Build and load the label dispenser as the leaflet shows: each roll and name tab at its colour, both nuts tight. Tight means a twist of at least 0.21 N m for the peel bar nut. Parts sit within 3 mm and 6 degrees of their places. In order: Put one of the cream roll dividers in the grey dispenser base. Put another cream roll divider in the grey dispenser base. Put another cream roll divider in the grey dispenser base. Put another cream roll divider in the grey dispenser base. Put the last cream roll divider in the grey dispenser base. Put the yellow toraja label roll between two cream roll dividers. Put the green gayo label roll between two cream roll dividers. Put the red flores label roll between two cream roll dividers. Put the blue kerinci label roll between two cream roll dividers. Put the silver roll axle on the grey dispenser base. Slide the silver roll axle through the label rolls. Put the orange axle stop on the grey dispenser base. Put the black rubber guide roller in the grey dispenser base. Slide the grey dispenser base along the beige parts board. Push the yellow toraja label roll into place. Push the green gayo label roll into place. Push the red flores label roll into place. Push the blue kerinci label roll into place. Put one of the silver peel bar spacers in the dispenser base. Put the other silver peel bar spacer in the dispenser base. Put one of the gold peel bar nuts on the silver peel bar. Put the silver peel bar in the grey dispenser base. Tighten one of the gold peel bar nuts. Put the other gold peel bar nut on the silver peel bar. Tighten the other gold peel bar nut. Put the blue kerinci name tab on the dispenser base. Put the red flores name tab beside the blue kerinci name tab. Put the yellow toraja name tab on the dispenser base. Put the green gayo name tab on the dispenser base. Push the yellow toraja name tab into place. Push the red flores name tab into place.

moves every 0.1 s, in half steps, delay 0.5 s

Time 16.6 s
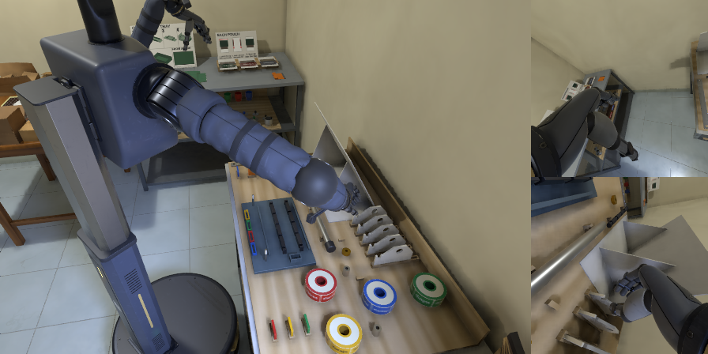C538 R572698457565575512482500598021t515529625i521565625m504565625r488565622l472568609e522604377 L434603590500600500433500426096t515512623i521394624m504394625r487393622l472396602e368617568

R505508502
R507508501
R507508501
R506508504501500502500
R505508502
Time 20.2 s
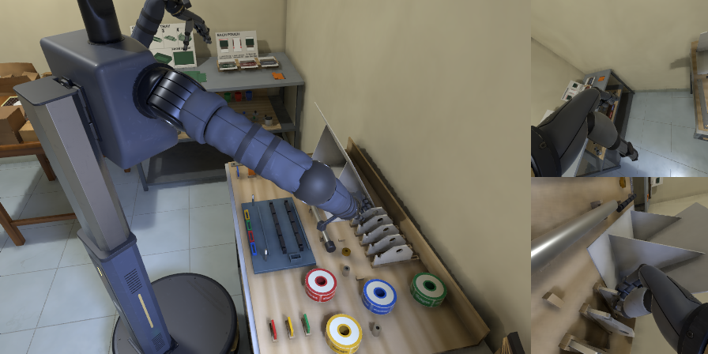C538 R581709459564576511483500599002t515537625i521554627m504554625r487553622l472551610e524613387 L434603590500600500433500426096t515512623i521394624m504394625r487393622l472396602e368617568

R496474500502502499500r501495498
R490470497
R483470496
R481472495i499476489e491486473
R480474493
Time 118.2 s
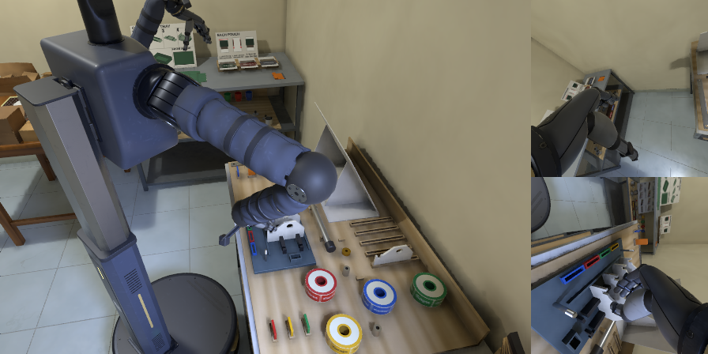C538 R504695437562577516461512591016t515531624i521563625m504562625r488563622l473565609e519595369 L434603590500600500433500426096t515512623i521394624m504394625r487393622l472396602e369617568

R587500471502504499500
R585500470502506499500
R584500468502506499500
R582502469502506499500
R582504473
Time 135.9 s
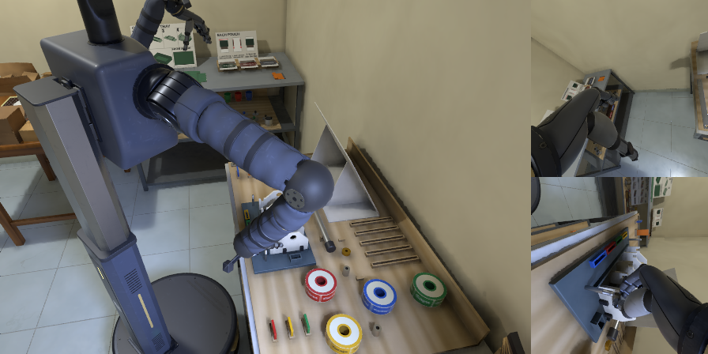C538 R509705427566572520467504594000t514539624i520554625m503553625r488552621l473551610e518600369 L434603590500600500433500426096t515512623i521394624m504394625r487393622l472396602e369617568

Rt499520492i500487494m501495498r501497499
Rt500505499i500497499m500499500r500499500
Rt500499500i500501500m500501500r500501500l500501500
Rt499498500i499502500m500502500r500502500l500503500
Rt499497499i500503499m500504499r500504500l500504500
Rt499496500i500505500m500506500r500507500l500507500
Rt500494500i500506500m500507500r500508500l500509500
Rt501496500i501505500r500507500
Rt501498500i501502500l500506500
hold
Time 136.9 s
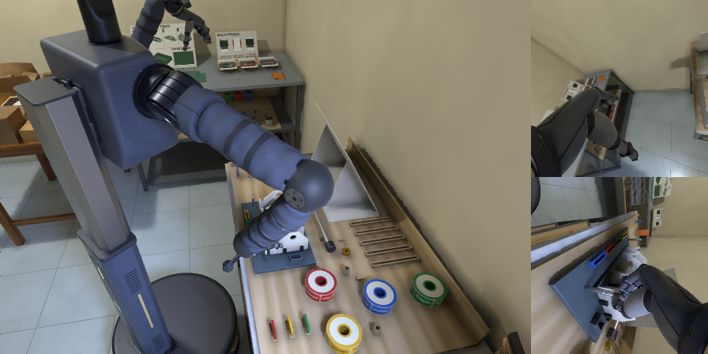C538 R509705427566572520467504594004t514536624i520556626m504555625r488553622l473553610e518600369 L434603590500600500433500426096t515512623i521394624m504394625r487393622l472396602e369617568

hold
hold
hold
hold
R493490499
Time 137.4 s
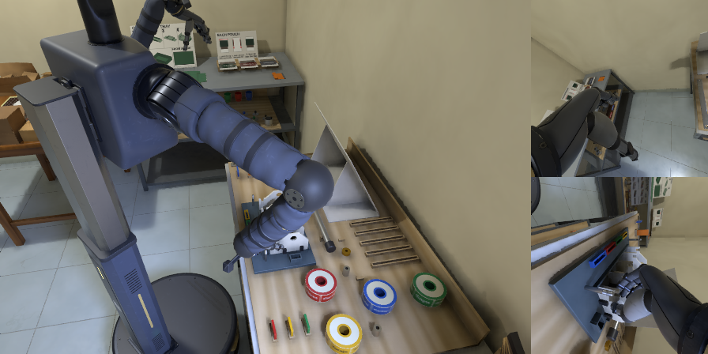C538 R509705427566572520467504594017t514531624i521563625m504562625r488563622l473563610e518600369 L434603590500600500433500426096t515512623i521394624m504394625r487393622l472396602e369617568

R486480497
R478470494
R477460492
R485448489
R498442486
R505446487
R507458491
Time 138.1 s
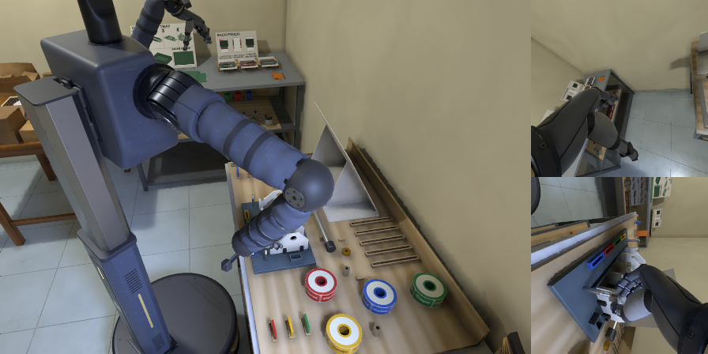C538 R507703426566572520467504594017t515531624i521563625m504563625r488563622l473565610e518598368 L434603590500600500433500426096t515512623i521394624m504394625r487393622l472396602e369617568

R505476496
hold
hold
hold
R507500491500504500500t500491500i500509500m500509500r500509500l500509500
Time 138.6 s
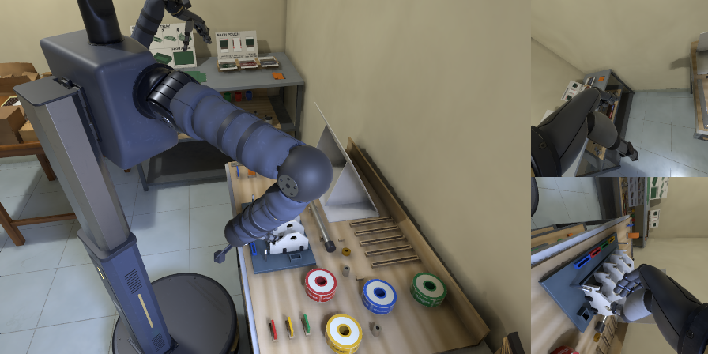C538 R505690423566572520467504594017t515531624i521563625m504563625r488563622l473565610e515586362 L434603590500600500433500426096t515512623i521394624m504394625r487393622l472396602e369617568

R514500481502512499500t500483500i500517500m500514500r500517500l499517500
R521500468502520499500t501476500i500524500m500520500r500524500l499524499
R526500459499526498500t501474500i500526500m500522501r500520501l499523496
R533500454499530498500t501477500i500526499m500527500r500524500l500520494
R537498453501532497500t500484499i500518498m500522499r500518499l500514494
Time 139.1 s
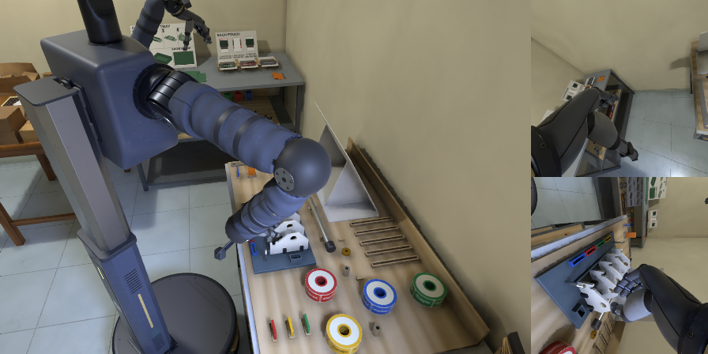C538 R505687423566572520467504594017t515530624i521563625m504563625r488564622l473565610e514583361 L434603590500600500433500426096t515512623i521394624m504394625r487393622l472396602e369617568

R536498451501532497500t500489498m500514499r500513499
R533498450499530498500
R531500448498530496500l500501499
R529500449498532496500
R530500453501532497500
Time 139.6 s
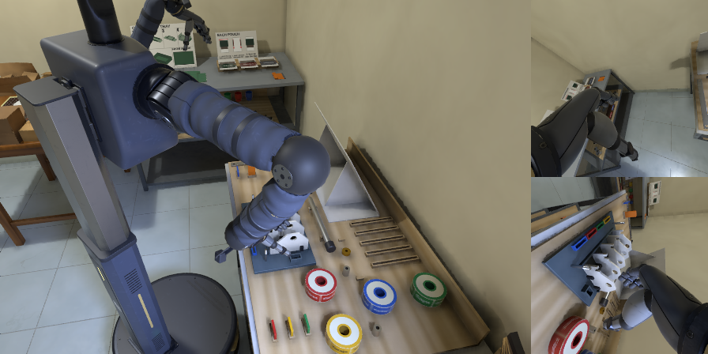C538 R513687412570571506488503599089t515495625i521601625m504597626r488598623l472599605e513581360 L434603590500600500433500426096t515512623i521394624m504394625r487393622l472396602e369617568

R532498452501530497500
R532498452499530498500
R530498453499532498500
R534496451501532497500
R538496450501530497500
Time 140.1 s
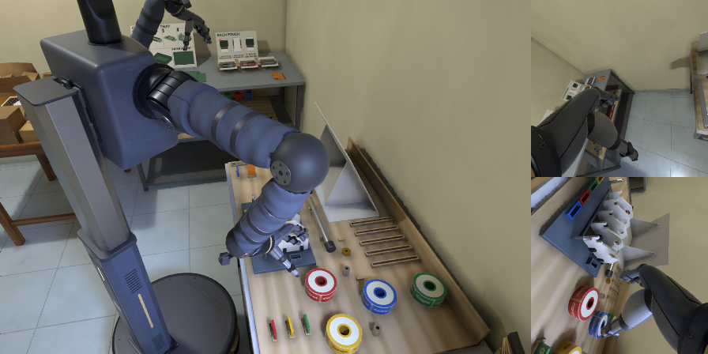C538 R521687398570570485518503598096t515488623i521601626m504606625r488607622l472602604e513580360 L434603590500600500433500426096t515512623i521394624m504394625r487393622l472396602e369617568

R538496450499530498500
R537498453499530498500e490492491
R537498453499532498500
R534496451499532498500
R535494449501530497500
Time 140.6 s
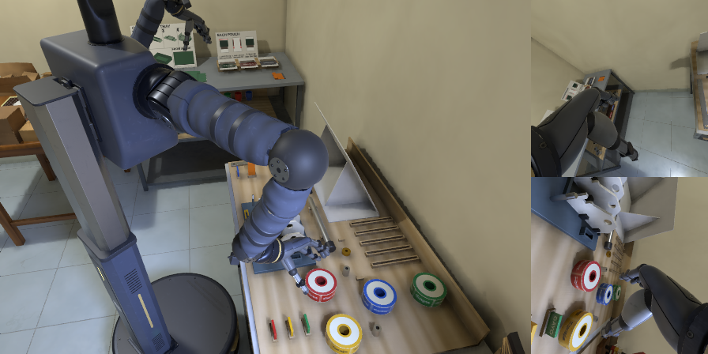C538 R530686384564569466545502589096t515488623i521601626m504606625r488607622l472601604e512578359 L434603590500600500433500426096t515512623i521394624m504394625r487393622l472396602e369617568

R535496449501528497500
R527498461499522498500
R516498476499516498500
R506498489
hold
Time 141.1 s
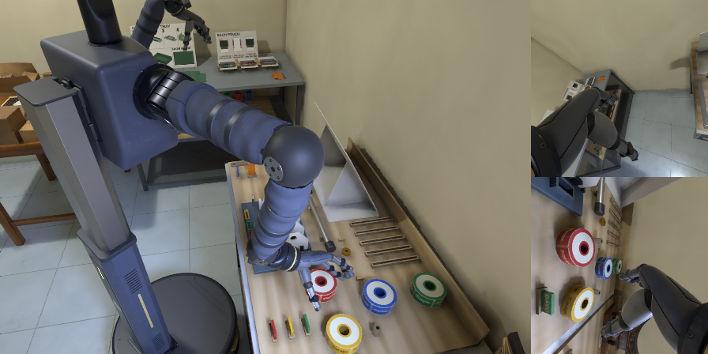C538 R540686370553568449569501573096t515488623i521601626m504606625r488607622l472601604e510575357 L434603590500600500433500426096t515512623i521394624m504394625r487393622l472396602e369617568

R500500500
hold
hold
R500502500 L500502500
R498514501e500514500 L500512500e500512500
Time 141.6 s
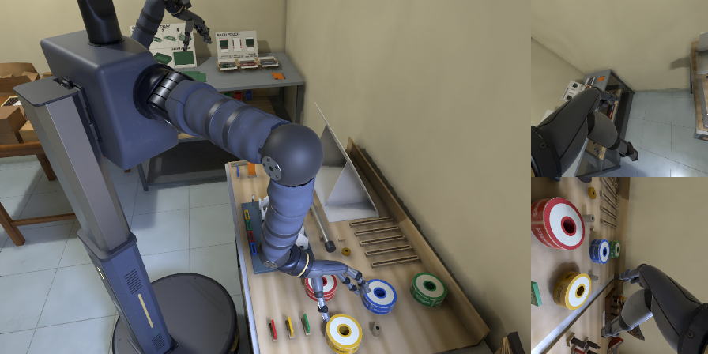C538 R545685363546567442579499562096t515488623i521601626m504606625r488607622l472601604e509574357 L434603590500600500433500426096t515512623i521394624m504394625r487393622l472396602e369617568

R498530501e499530498 L500530500e500530500
R501544502e500544500 L500544500e499544498
R500548500e503550503 L500550500e497546497
R500548500e503548503 L500548500e495544498
R500542500e501542502 L498542501e498540501
R500528500e494530496 L498528501e506534504
L500512500
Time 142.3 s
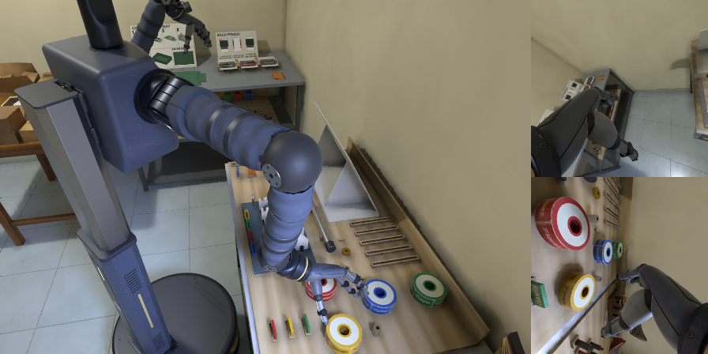C538 R545690363546567442579499562096t515488623i521601626m504606625r488607622l472602604e509577357 L434608590500600500433500426096t515512623i521394624m504394625r487393622l472396602e368620568

R500500500
hold
hold
hold
hold
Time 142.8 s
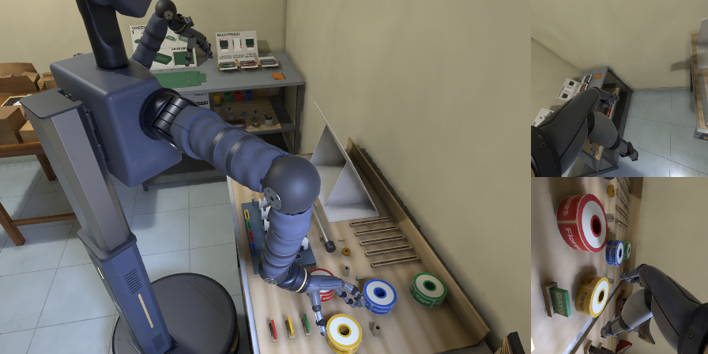C538 R545700363546567442579500562096t515488623i521602626m504606625r488607622l472602604e510589357 L434618590500600500433500426096t515512623i521394624m504394625r487393622l472396602e368632568

hold
hold
hold
hold
hold
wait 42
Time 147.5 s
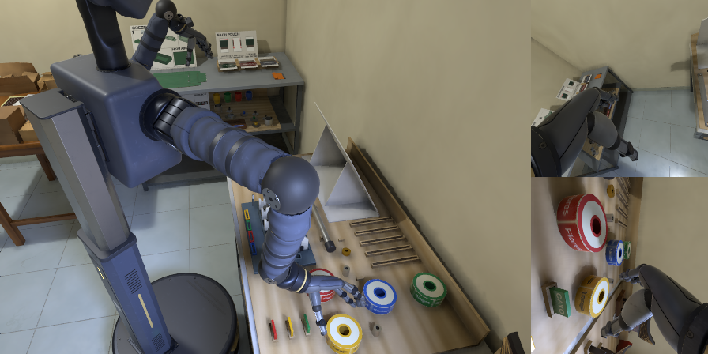C538 R545700363546567442579500562096t515488623i521603625m504606625r488607622l472603603e509589357 L434618590500600500433500426096t515512623i521394624m504394625r487393622l472396602e369632568

hold
hold
Rt500503502m500504500r499503499
Rt500498499i501508497m500509499r498513495l498505497
hold
Ri501508497l498505497
Rt500499500i500506497l498504497
Ri500504498l499503498
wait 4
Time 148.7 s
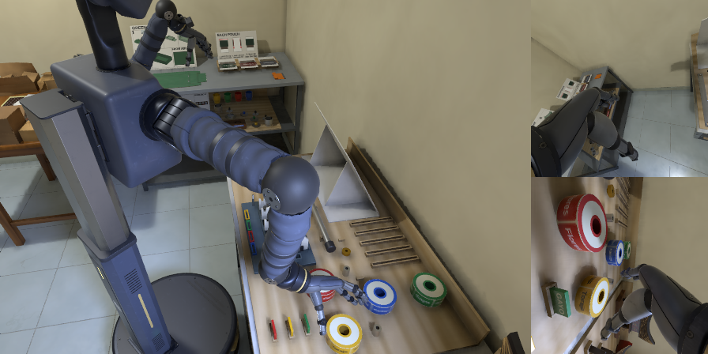C538 R545700363546567442579500562096t515486622i522610623m503615624r486619617l470608600e509589357 L434618590500600500433500426096t515512623i521394624m504394625r487393622l472396602e369632568

R503508497
R504518494
R508530493
R511536491498500501500
R510536492
R504534494
R501532497
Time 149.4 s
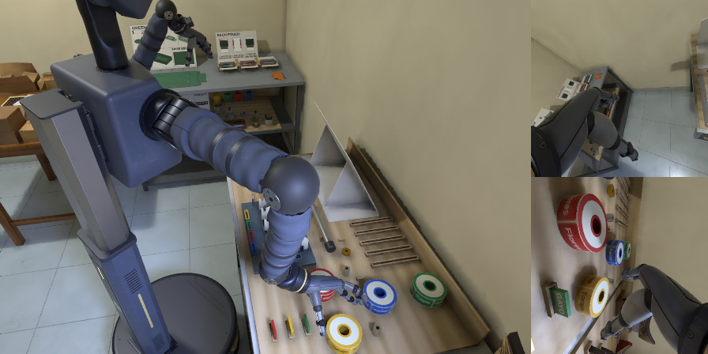C538 R545701362546567442579499562096t515485622i522610623m503615624r486619617l469611598e509589357 L434618590500600500433500426096t515512623i521394624m504394625r487393622l472396602e369632568

R498530501
R498524501
R500516500
R501508502
R500502500
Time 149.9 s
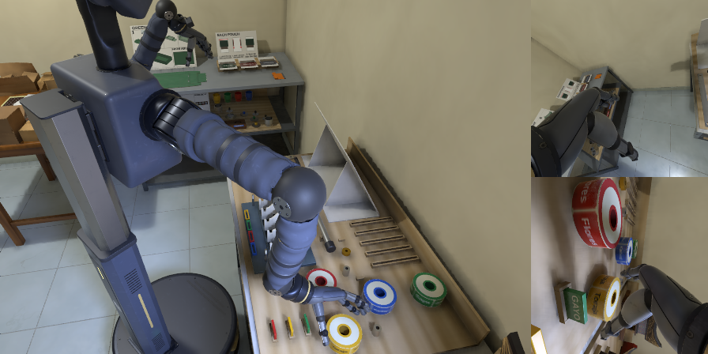C538 R547709360546567442579500562096t515485622i522610623m503615624r486619617l469611598e513597360 L434618590500600500433500426096t515512623i521394624m504394625r487393622l472396602e369632568

hold
hold
Rt501507502i500499500m500488502
Rt502514502i500491503m500485503
Rt503523504i501485504m500485502
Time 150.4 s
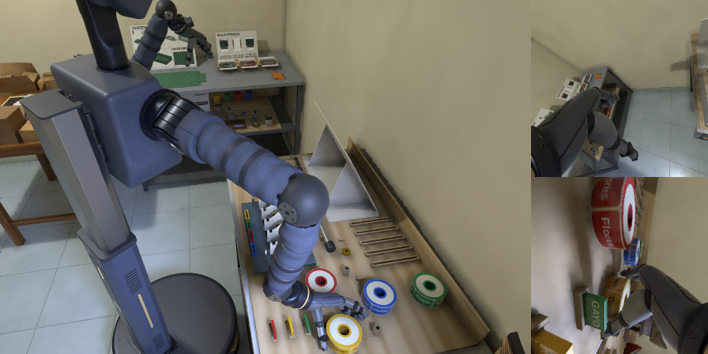C538 R547715360546567441579500562096t515485622i522610623m503615624r486619617l469611598e516603363 L434618590500600500433500426096t515512623i521394624m504394625r487393622l472396602e369632568

Rt503529504i503485504m498487502
Rt502529503i504485503m499488502
Rt501529503i505484503m499489502
Rt500529502i504484503m499486501
Rt499529501i501484502m499486500
Rt499530501
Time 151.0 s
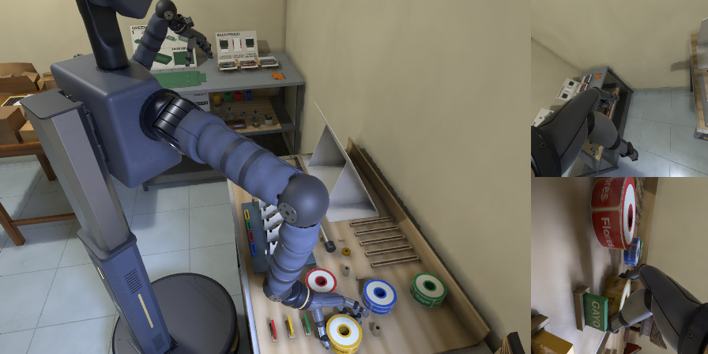C538 R547715360546567441579500562087t517497625i522599626m503599627r486619617l469611598e516603363 L434618590500600500433500426096t515512623i521394624m504394625r487393622l472396602e369632568

Rt499530501
hold
hold
R502496499
R501490502
R501478502
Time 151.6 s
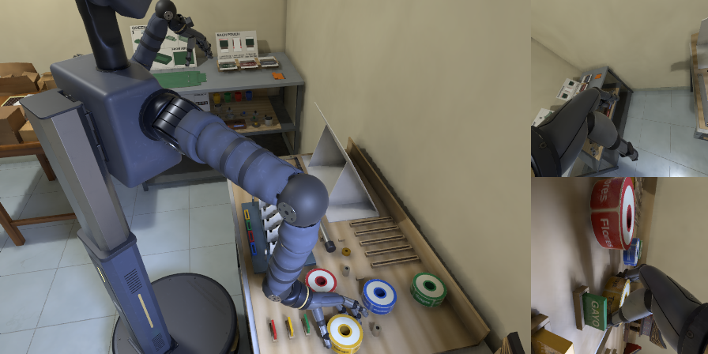C538 R547715361546567442579500562082t516500626i528597627m501599629r486619617l469611598e516603363 L434618590500600500433500426096t515512623i521394624m504394625r487393622l472396602e369632568

R500466504503502501500
R496450517508504503500
R489440531514504507500
R484444545521506509500
R482452557526506511500
R484460561529508512500
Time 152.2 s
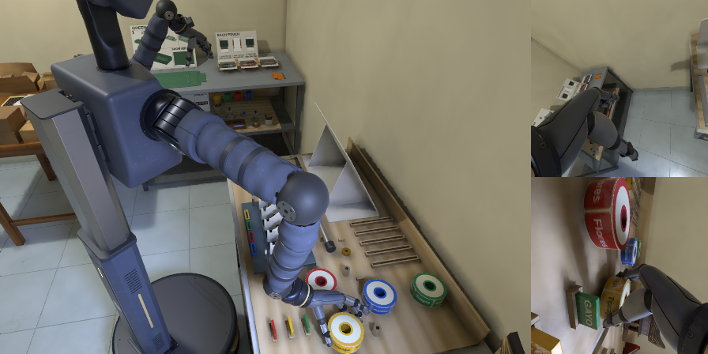C538 R547712361545567442579500562082t516500626i529596627m501599629r486619617l469611598e515601362 L435618590500600500433500426096t515512623i521394624m504394625r487393622l472396602e369632568

R486466560529508514500e466464481
R485468563531508513500
R483466563531508513500
R481464564529508512500
R478464563529508512500
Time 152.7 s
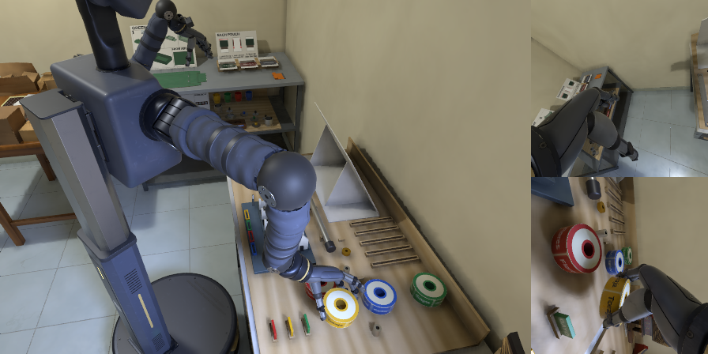C538 R543699372537580452582496557082t516500626i529596627m501599629r486619617l469611598e507586356 L434618590500600500433500426096t515512623i521394624m504394625r487393622l472396602e369632568

R478466563531508513500
R477470561531508513500
R477470561529508514500
R478470563529508514500
R478476567529508512500
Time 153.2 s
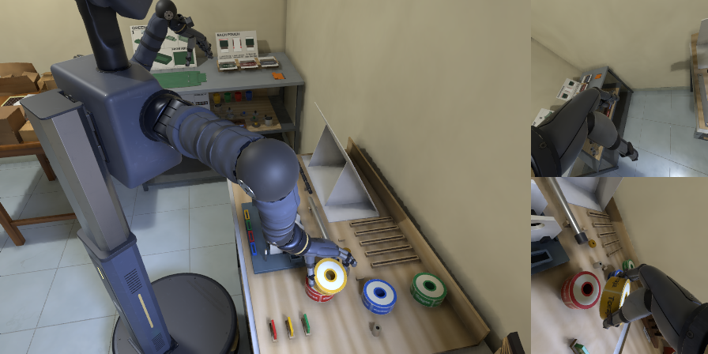C538 R538690390523594474587492549082t515500626i529596627m501599629r486619617l469611598e500577352 L434618590500600500433500426096t515512623i521394624m504394625r487393622l472396602e369632568

R475484571529508512500
R475492575529506512500
R476498579529506512500
R475498582527506513500
R478496583526508511500
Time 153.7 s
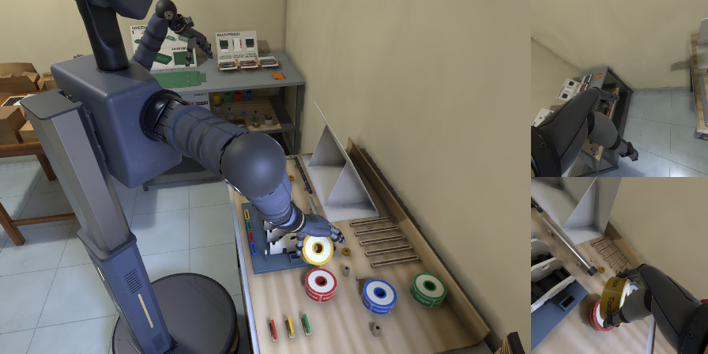C538 R532683408510600500591491540082t515500626i529596627m501599628r486619617l469611598e495574350 L434618590500600500433500426096t515512623i521394624m504394625r487393622l472396602e369632568

R479494582526508511500
R479496582526506511500
R479500580526506511500
R475502582527508513500
R472502580527508513500
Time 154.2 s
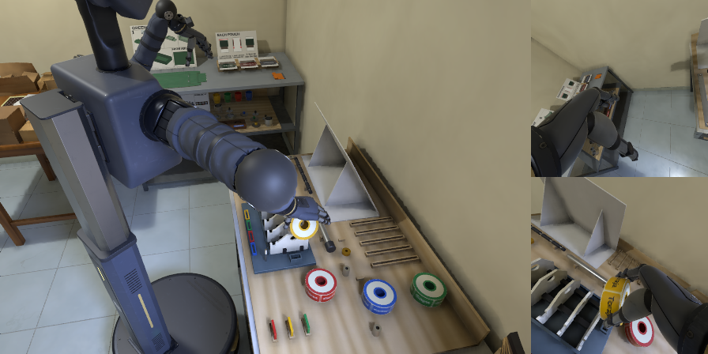C538 R525681430499597525595493531082t515500626i529596627m501599628r486619617l469611598e499581350 L434618590500600500433500426096t515512623i521394624m504394625r487393622l472396602e369632568

R474502580526506511500
R476500574525506509500
R478500567521506509500
R484508550513504505500
R491514532507502501500
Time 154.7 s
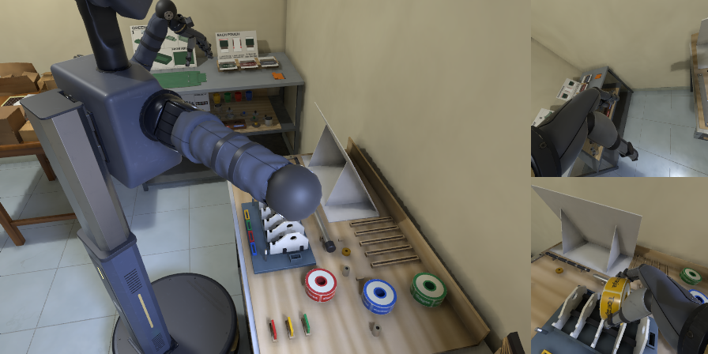C538 R518681453492587548597497523082t514500626i529596627m501599628r486619617l469611598e511594358 L434618590500600500433500426096t515512623i521394624m504394625r487393622l472396602e369632568

R495514515503500501500
R497510508
hold
hold
R499504498
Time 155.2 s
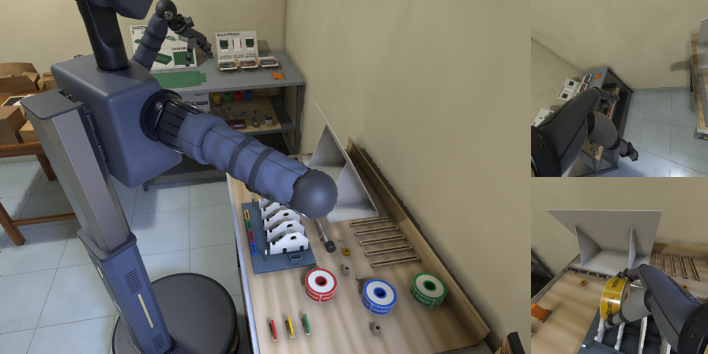C538 R513682470488577563598500518082t514500626i529596627m501599628r486619617l469611598e521606371 L434618590500600500433500426096t515512623i521394624m504394625r487393622l472396602e369632568

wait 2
R499504498503500501500
R501502497
R502502499503502501500
R503500501504502500500
R502502504504502500500
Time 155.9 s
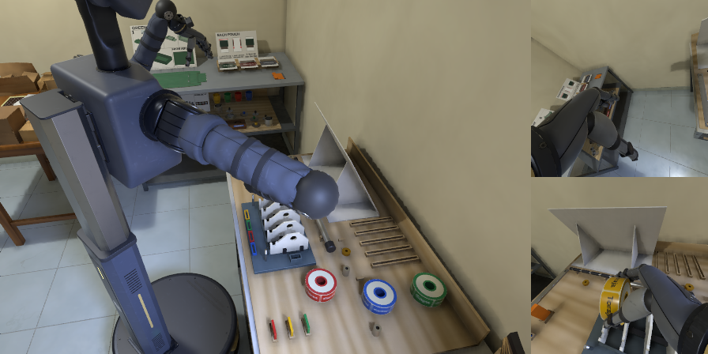C538 R512683472488576564598500518082t515500626i529596627m501599628r486619617l469611598e523609374 L434618590500600500433500426096t515512623i521394624m504394625r487393622l472396602e369632568

R501504502504502500500
hold
hold
hold
hold
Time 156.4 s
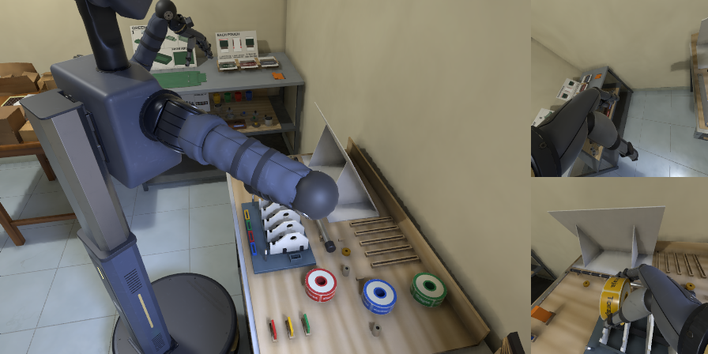C538 R512683472488574566598500517082t515500626i529596627m500599628r486619617l469611598e523609373 L434618590500600500433500426096t515512623i521394624m504394625r487393622l472396602e369632568

hold
R502498499
R502496499
R502494499
R500492500
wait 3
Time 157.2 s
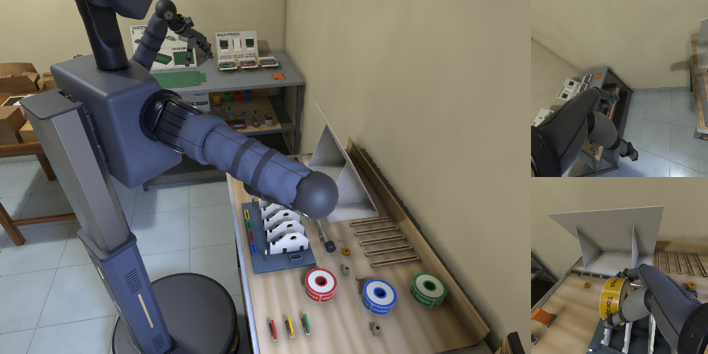C538 R513683473489573567599500516082t515500626i530596627m500599628r486619617l469611598e523610374 L434618590500600500433500426096t515512623i521394624m504394625r487393622l472396602e369632568

hold
hold
hold
hold
hold
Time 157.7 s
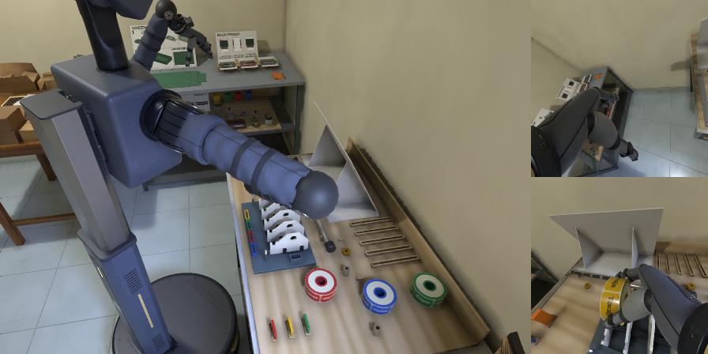C538 R513682473489573567599500516082t514500626i529596627m500599628r486619617l469611598e522609373 L434618590500600500433500426096t515512623i521394624m504394625r487393622l472396602e369632568

R498500501503500501500
R496500502504500500500
R496500500504500500500
R496502500
R497506499503502501500
R499506498
R499506498500500500500
R499508498
R500510500
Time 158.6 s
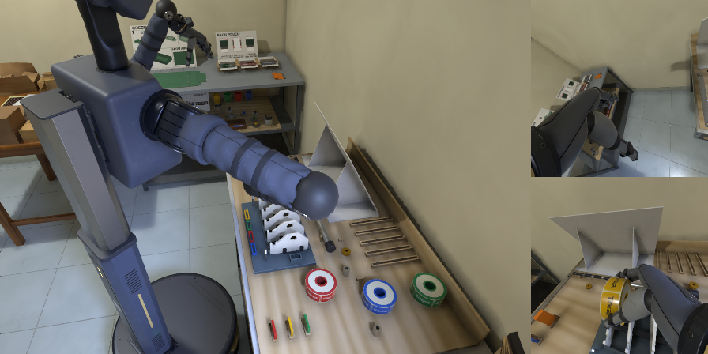C538 R512682473488571569599500516082t514500626i529596627m500599628r486619617l469611598e522609373 L434618590500600500433500426096t515512623i521394624m504394625r487393622l472396602e369632568

R500510500
R499510498
R497510499
R497510499
R499510498
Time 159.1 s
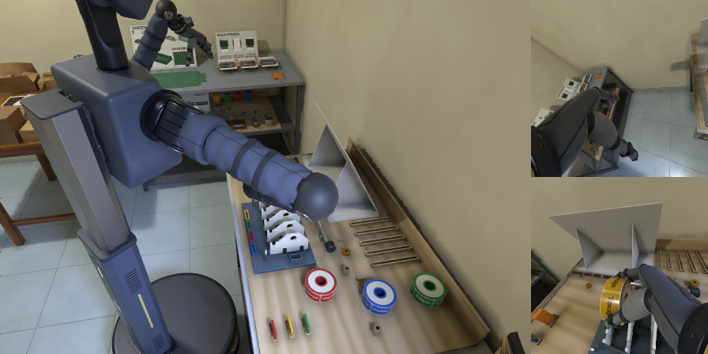C538 R512684473488571570599500516082t514500626i529595627m500599628r486619617l469611598e523611374 L434618590500600500433500426096t515512623i521394624m504394625r487393622l472396602e369632568

R501510497
R500510500e506502508
R500510500
R501510502
R498512501
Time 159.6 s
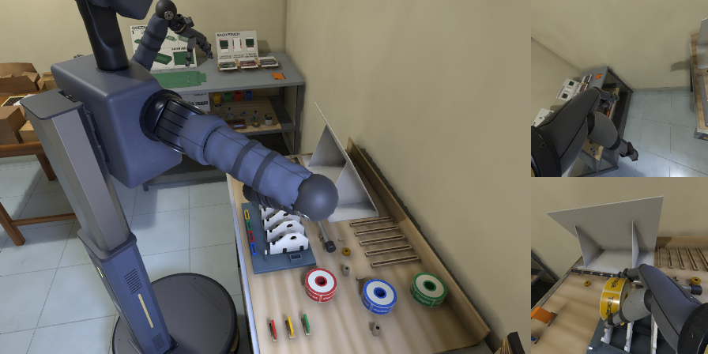C538 R512687473488571570599501516082t514500626i529595627m500599628r486619617l469611598e523612375 L434618590500600500433500426096t515512623i521394624m504394625r487393622l472396602e369632568

R499512498
R501512497
R501510497
R500508500
R501508502
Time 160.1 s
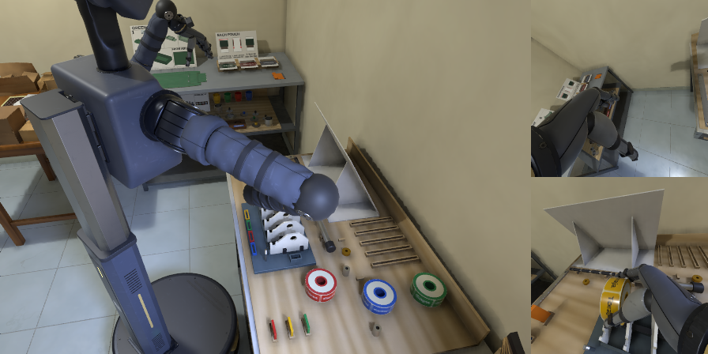C538 R512691473488571570599500516082t514500626i529595627m500599628r486619617l469611598e524614377 L434618590500600500433500426096t515512623i521394624m504394625r487393622l472396602e369632568

R501510502
R502512499
R501512497
R501510497
R499506498
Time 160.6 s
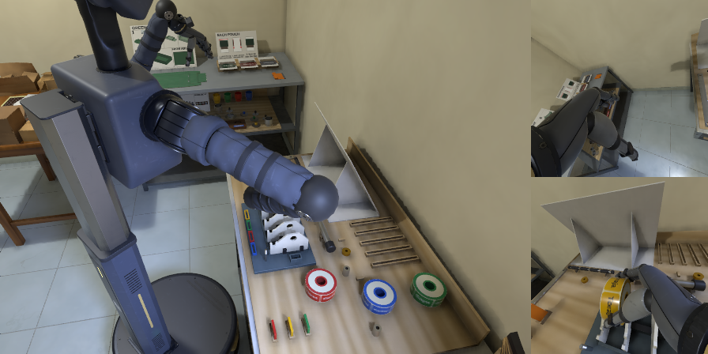C538 R512694472488571570599501516082t514500626i529595627m500599628r486619617l469611598e524615378 L434618590500600500433500426096t515512623i521394624m504394625r487393622l472396602e369632568

R498504501
R498504501
R499504498
R501504497
R499504498
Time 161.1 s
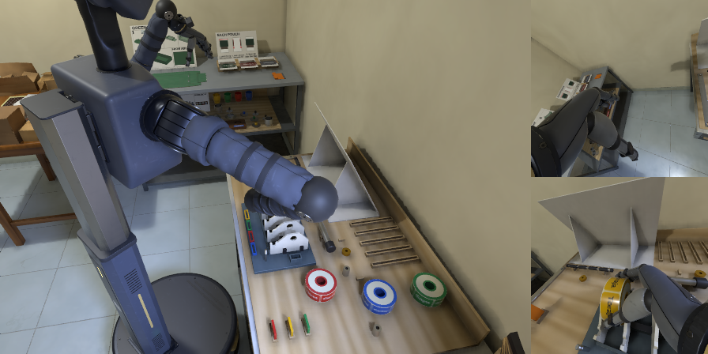C538 R512697472488571570599501516082t514500626i529595627m500599628r486619617l469611598e524617379 L434618590500600500433500426096t515512623i521394624m504394625r487393622l472396602e369632568

R497504499
hold
R500498500
hold
hold
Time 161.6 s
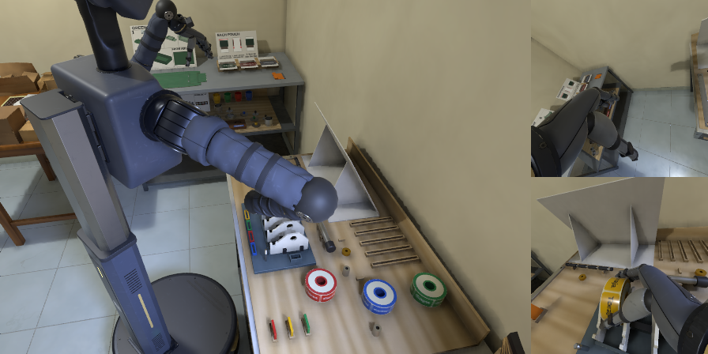C538 R512698472488571570599500516082t514500626i529595627m500599628r486619617l469611598e524618380 L434618590500600500433500426096t515512623i521394624m504394625r487393622l472396602e369632568

hold
hold
hold
hold
hold
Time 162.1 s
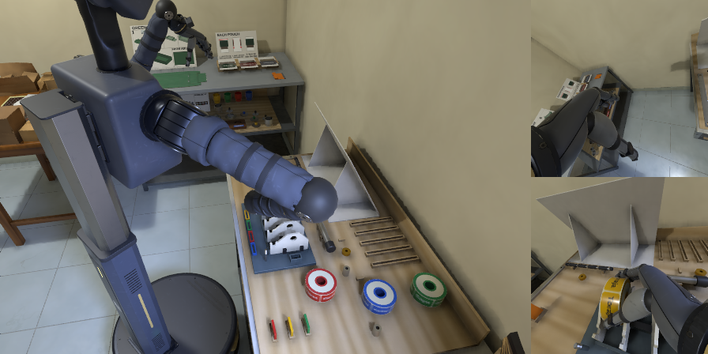C538 R512698472488571570599500516082t514500626i529595627m500599628r486619617l469611598e524618380 L434618590500600500433500426096t515512623i521394624m504394625r487393622l472396602e369632568

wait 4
Rt497491497i502509497m499513498
Rt496486496i502513496m499515497
Rt496481493i503514495m500515496
R500502500t499489497i498507498m501511497
Rt500498500i494506498m503504499
Ri493505498m503500500
Rt501502501i494504498m503497500
hold
Ri498502499
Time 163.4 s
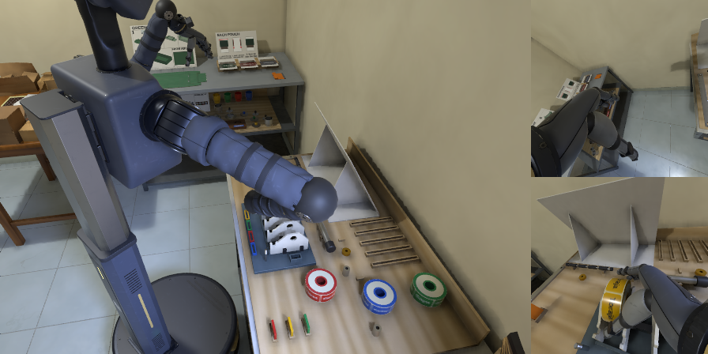C538 R512698472488571570599500516096t510486622i532608623m500614625r486620617l469611598e524618380 L434618590500600500433500426096t515512623i521394624m504394625r487393622l472396602e369632568

hold
hold
R499490498
R499480498
R501468497
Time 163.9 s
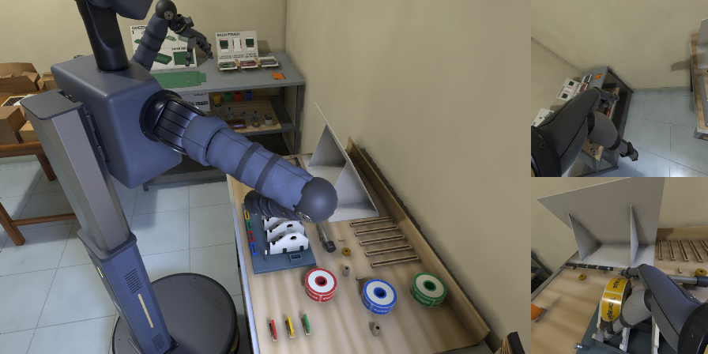C538 R512698472488571570599500516096t511486622i522610622m504615625r486620617l469611598e524618380 L434618590500600500433500426096t515512623i521394624m504394625r487393622l472396602e369632568

R504458494499498498500
R508452484495496493500
R512448471489492489500
R523450460485486485500
R530456453484484481500
R539472452483484479500
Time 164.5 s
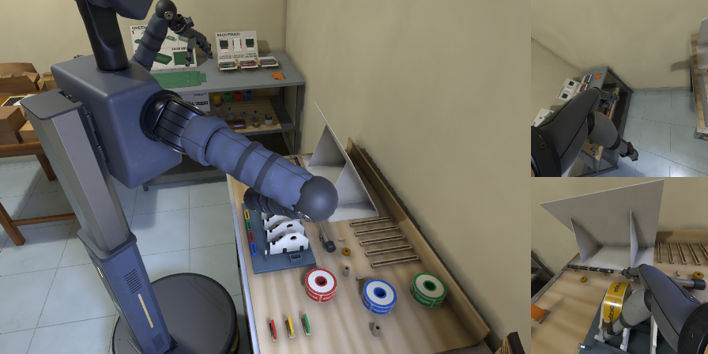C538 R512693472488571570599500516096t511486622i522611622m504615625r486620617l469611598e524616378 L434618590500600500433500426096t515512623i521394624m504394625r487393622l472396602e369632568

R545490451481482480500
R549500452481482480500
R549502450481484480500
R548504448480484478500
R548506448480484478500
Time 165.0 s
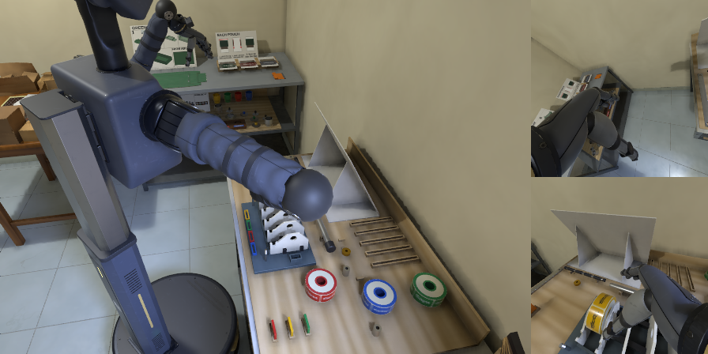C538 R518681462492580560596490527096t511486622i522611622m504615625r486620617l469611598e518602365 L434618590500600500433500426096t515512623i521394624m504394625r487393622l472396602e369632568

R547506451481484480500
R547504451481482480500
R547500451481482480500
R547498451480484478500e479488485
R549500450480484478500
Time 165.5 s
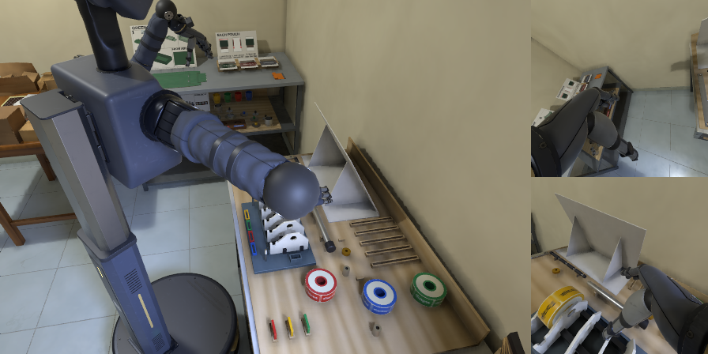C538 R531682448500590543587478544096t511486622i522611622m504615625r486620617l469611598e509592357 L434618590500600500433500426096t515512623i521394624m504394625r487393622l472396602e369632568

R548504448481484480500
R545504447481484480500
R545502447482484477500
R547502446480482478500
R550502447481482480500
